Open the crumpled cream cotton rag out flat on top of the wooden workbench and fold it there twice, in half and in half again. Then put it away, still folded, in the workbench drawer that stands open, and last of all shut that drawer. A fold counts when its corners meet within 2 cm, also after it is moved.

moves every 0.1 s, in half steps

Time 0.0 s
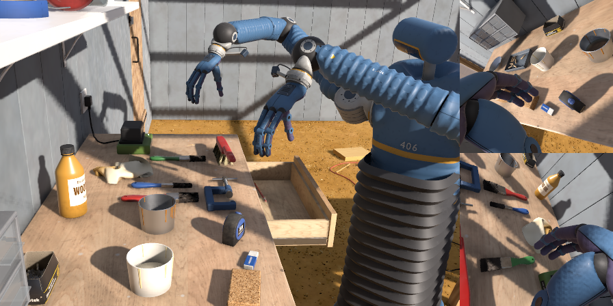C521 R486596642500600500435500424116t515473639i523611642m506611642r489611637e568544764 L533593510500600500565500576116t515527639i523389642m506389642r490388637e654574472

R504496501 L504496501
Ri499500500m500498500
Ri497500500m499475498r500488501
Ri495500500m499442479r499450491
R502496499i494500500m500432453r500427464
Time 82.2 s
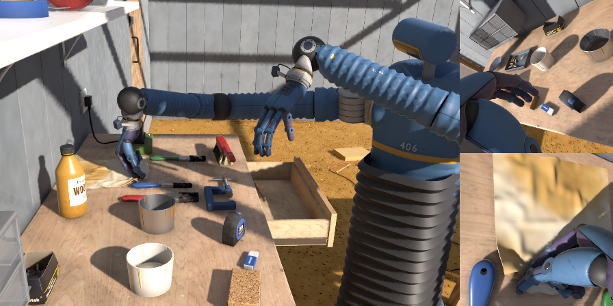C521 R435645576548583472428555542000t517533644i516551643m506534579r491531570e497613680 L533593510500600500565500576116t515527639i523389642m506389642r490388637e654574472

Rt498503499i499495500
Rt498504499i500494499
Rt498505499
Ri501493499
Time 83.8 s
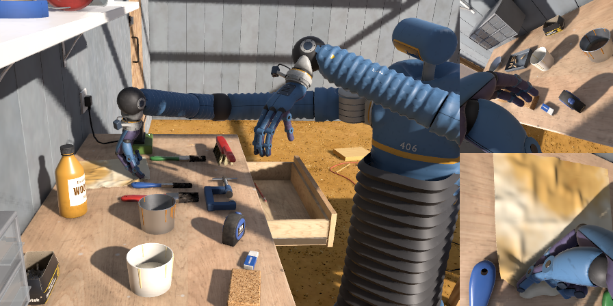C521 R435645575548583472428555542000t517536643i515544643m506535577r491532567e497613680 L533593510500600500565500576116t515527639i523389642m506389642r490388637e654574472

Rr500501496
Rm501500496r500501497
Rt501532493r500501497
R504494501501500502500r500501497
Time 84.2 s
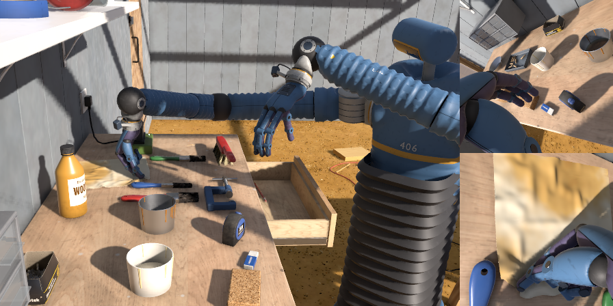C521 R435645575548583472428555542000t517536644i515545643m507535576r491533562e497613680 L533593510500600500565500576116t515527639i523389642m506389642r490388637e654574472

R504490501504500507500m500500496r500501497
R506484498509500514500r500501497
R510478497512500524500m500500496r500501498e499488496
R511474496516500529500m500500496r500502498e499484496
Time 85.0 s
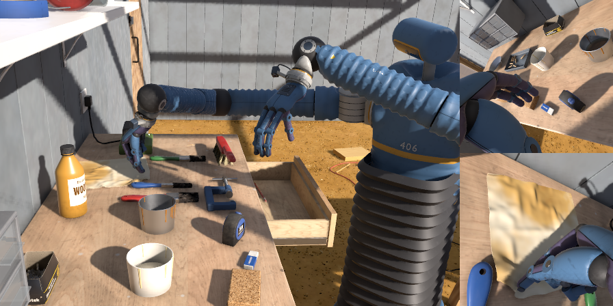C521 R435639575521597488416524549000t517536643i515545643m506536574r491536558e496608680 L533593510500600500565500576116t515527639i523389642m506389642r490388637e654574472

Rt499506499i501494496m500500496r499501498
R504494501501500502500
Rt499502499i500496498r501500500
Rt499501499r501498503
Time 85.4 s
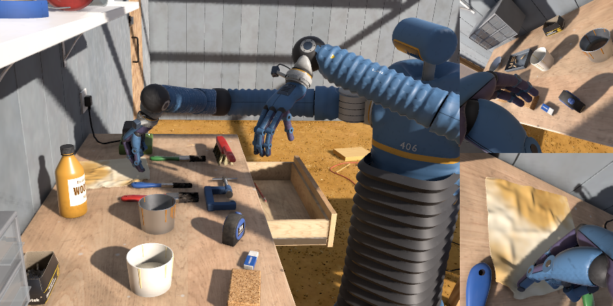C521 R435639575518598489415521549000t517537643i515547643m506536573r491537556e496608680 L533593510500600500565500576116t515527639i523389642m506389642r490388637e654574472

R502496499501500502500t499499499i500497499m500500498r500498504
R504494499504498505500t499491500i500506500m500499501r500498506
R504492494508498510500t499479500i499518500m499498505r500496508
R503490491509498516500t499475500i499522500m499499504r500497510
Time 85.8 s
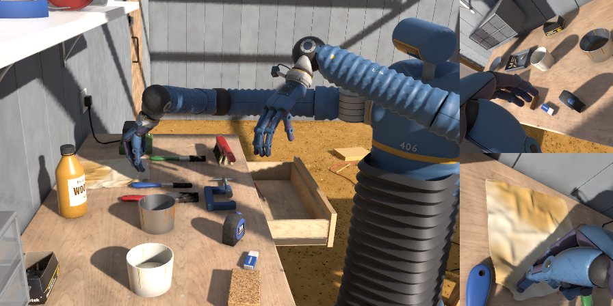C521 R435639575515598491415518549000t517535644i515550643m506536574r491534562e496608679 L533593510500600500565500576116t515527639i523389642m506389642r490388637e654574472

R503490491510498518500t498479499i500518500m499500503r500499507
R504492492507498515500m500500503r500500504
R504492494506498511500i501502500m500500503
hold
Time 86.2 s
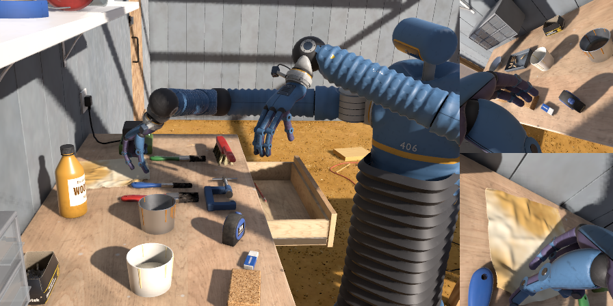C521 R435638573504600498413504548023t516515644i515571643m505534579r491531570e496607678 L533593510500600500565500576116t515527639i523389642m506389642r490388637e654574472

Rt499496499i500499500
Rm500500501
hold
Rt499497500
R502498499i500499499
R502506499
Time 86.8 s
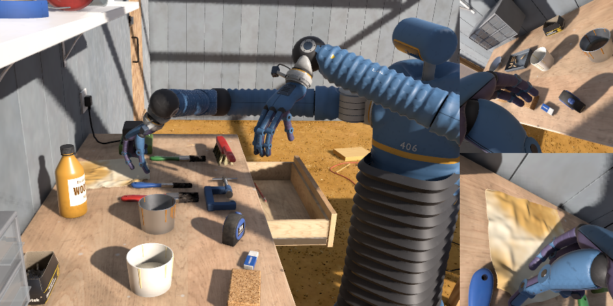C521 R435638573503600498412504548026t516511644i515570642m505534580r491531571e496607678 L533593510500600500565500576116t515527639i523389642m506389642r490388637e654574472

R503516501
R503528501
R504532501t499500501
R504526499
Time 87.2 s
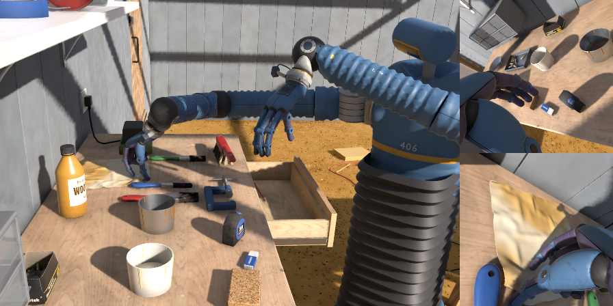C521 R435645573503600498413504548025t516511645i515570642m505534580r491531571e496610678 L533593510500600500565500576116t515527639i523389642m506389642r490388637e654574472

R502514499
hold
R504500501t499495499m501500500
Rt500507501i502489498m501500498r500500498
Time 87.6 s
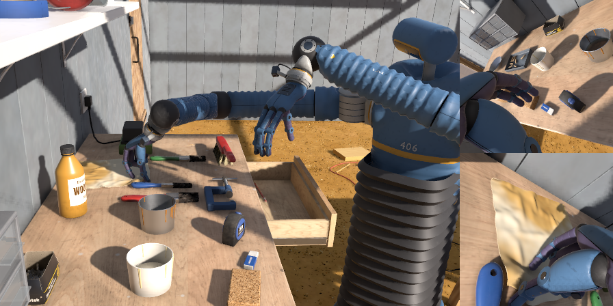C521 R435646573503600498413503548027t515509645i515569642m506534580r491531571e496611678 L533593510500600500565500576116t515527639i523389642m506389642r490388637e654574472

Rt500520501i502478493m501500496r500500496
Rt501529500i503473490
Rt501529499i502480492m500500496r500500496
Rt500526498i501487496m500500496r500501496
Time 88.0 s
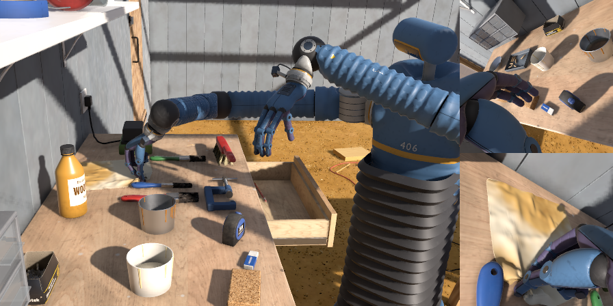C521 R435646573503600498412504548000t517531646i518544634m506536576r491531566e496611678 L533593510500600500565500576116t515527639i523389642m506389642r490388637e654574472

Rt500523497i500490498m501500496
Rt500523497i501488497m501500496r500501497
Rt501523496i502486495r500501497
Rt501524496i503485494m500500496r500501497
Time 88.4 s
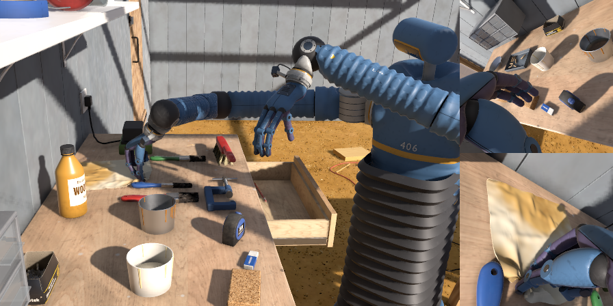C521 R435646573503600498412504548000t516533646i518544637m506537575r491533561e496611678 L533593510500600500565500576116t515527639i523389642m506389642r490388637e654574472

Ri502484492r500501497
Rt501526495i503483492m500500496r500501497
Ri503483492r500502498
Rm500500496
